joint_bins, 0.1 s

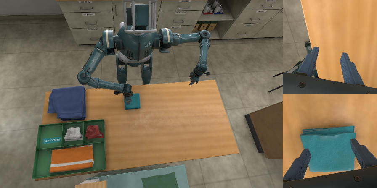R joints 83 35 -101 112 -99 79 -21, 385 -107 84, -2 -1 -100, -99 -16 2, 80. L joints 97 100 -97 121 -91 90 -88, 307 447 176, 1 0 -100, 94 -34 1, 44. Torso joints 413. Base. Camera 854 -139 1323, -37 12 -92, 11 99 8

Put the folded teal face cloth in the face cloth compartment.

126 122 130 116 134 129 125 117 128 128 128 128 128 128 128 102 128 128 128 128
